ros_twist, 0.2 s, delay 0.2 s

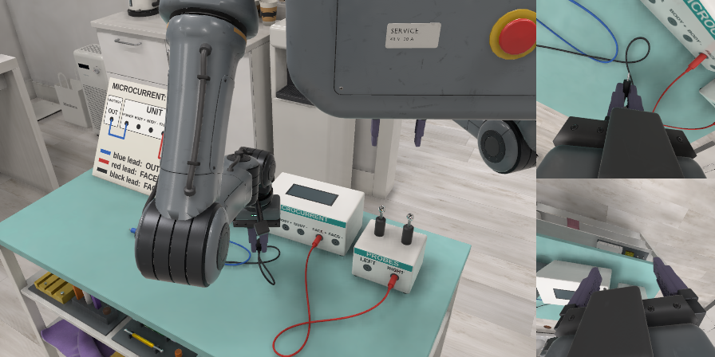R 501 -65 974, 0 0 -100, 0 -100 0, 94. L 212 248 870, 9 1 -100, 6 -100 0, 11. Base. Camera -560 128 1549, 83 10 -55, 10 -99 -4

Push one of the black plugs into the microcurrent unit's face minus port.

right_twist: {linear: {x: 0.000, y: 0.000, z: 0.000}, angular: {x: 0.00, y: 0.00, z: 0.00}}
right_gripper: {position: 0.094}
left_twist: {linear: {x: -0.016, y: -0.124, z: -0.008}, angular: {x: -0.03, y: 0.01, z: -0.73}}
left_gripper: {position: 0.000}
cmd_vel: {linear: {x: 0.000, y: 0.000}, angular: {z: 0.00}}
